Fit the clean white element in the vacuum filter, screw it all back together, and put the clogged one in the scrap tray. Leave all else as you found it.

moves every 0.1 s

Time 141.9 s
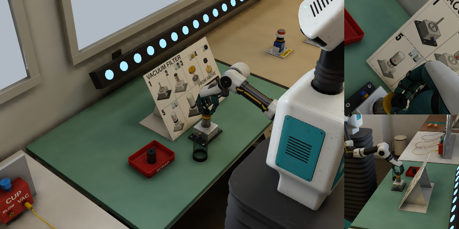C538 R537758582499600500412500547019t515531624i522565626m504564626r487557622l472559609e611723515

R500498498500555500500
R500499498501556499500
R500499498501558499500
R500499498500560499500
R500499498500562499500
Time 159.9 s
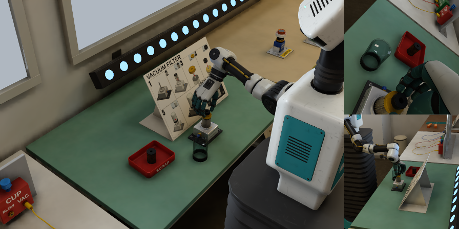C538 R537759582500600501431500427034t515522624i521571625m504571625r487572622l473574610e592707533

R499497498499470500500t500505500i500495500m500495500r500495500l500495500
R500496498500484500500i500498500m500499500r500495500l500495500
R502497498500494499500t500504500i500496500m500495500r500494500l500495500
R501497498t500503500i500496500m500495500r500494500l500495500
Rt500503500l500495500
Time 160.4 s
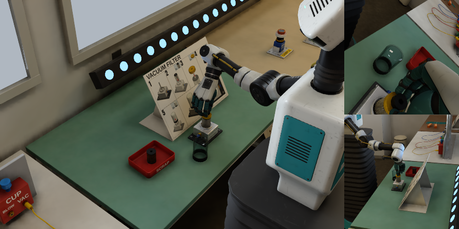C538 R537759582500600500449500414023t515528624i521566625m504565625r487563622l473566610e582698536

Rt500504500i500495500m500496500
Rt500503499i499498499m500499499r500498500l500497500
Rt500510497i499495498m500498498
Rt501516495i499492497m501496498
R500498499t501516495
Rt500512497i500493498r500499500l500499500
Rt500509498i500494499m500496499
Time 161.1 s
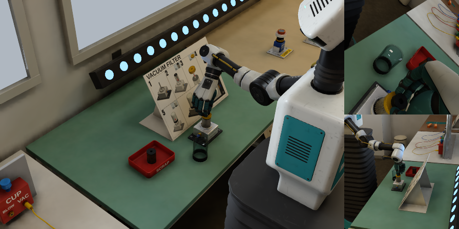C538 R537759582500600500449500414020t516530624i521565625m504565625r487560622l472562610e581698536

hold
hold
R500498499501511500500t500512497i499492498
R500498499501523500500t500515495i499491497m500495498
R501498498500534500500t500517495i499490497
R501498498500543501500t501519493i499488496m500495498
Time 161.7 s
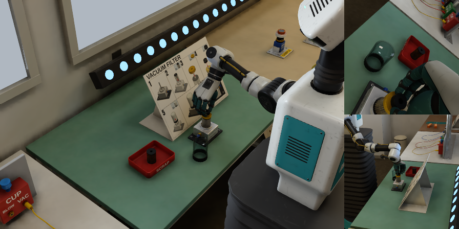C538 R537759582501600500427501432019t515530624i521565625m504564625r487560622l472562610e591706533

R500498499500548501500t501516495i499490497
R500498498500551500500t501517495i499489497
R500498498500553500500
R500498498501553500500t502519493i499487496m501494498
R499499499501553501500t503521492i499486495m501493497
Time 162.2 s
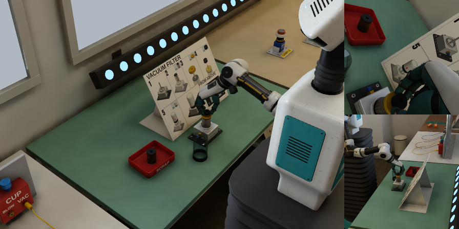C538 R537759582501600500401501516019t515531624i521565625m503564625r487560622l472562610e611720519

R500498499501553500500
R500498499500553500500
R500498499500546500500
R500498499501536500500
R500498499501529499500
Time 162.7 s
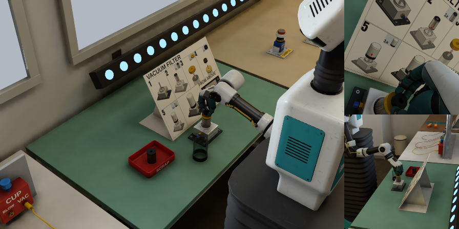C538 R537759582499600500446500584018t515531623i521565625m504564625r487560622l472562610e602727502

R500498499500526499500
R500498499500528499500
R501498499500533499500
R501498499500535499500
R501498499500536499500
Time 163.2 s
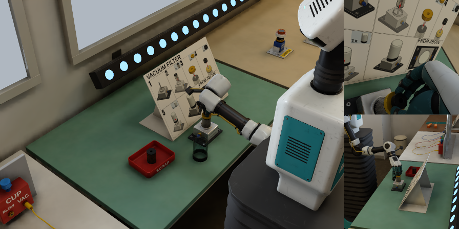C538 R536759582500600500497500600018t515531623i521565625m504564625r487560622l472562610e589726497

R501497499500536500500t502518494i499487496m500494498
R501497499500537500500t502515495i499489497
R501498499500536499500t503517494i499488496
R501498498500535499500t504520493i499487496m501493498
R501498498500489500500t506520493
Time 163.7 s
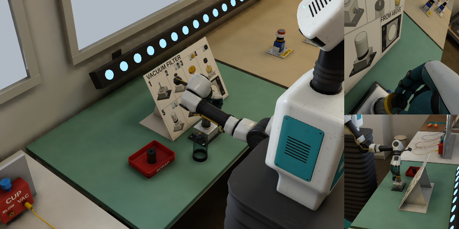C538 R536759582500600500557500582018t512531623i522564625m504564625r487560622l472562610e575720501

hold
hold
hold
R499498499
R499498499500502500500t501521493i499486496
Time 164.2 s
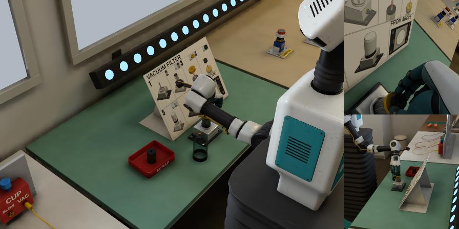C538 R536759582500600500538500592018t517531624i522565625m504563625r487560622l472562610e580723499

R499497499500509500500
R499497499500516500500
R500498499500521500500
R500498499500524500500
R500498498500526500500t506521493m500492497
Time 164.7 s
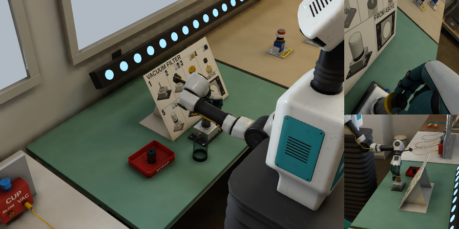C538 R536759582500600500563500578018t512531623i522564625m504565625r487560622l472562610e574719502

R501498498500523500500
R501498498500516500500t510521493
R501498498500492500500
hold
Rt511522492
